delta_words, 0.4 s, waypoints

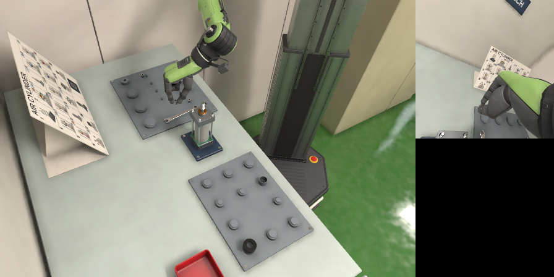R -74 685 717, -13 99 -8, -98 -14 -16, 0, tips 16 36 125, 16 56 126, 7 44 65, -10 42 57. Base. Camera 881, 2 77 64, 100 -3 0

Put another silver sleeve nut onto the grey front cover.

R right 65 up 10 near 30 tipaway 2 ccw 2 tipright 6t501507498i502491498m500500500r500500500 B500500500
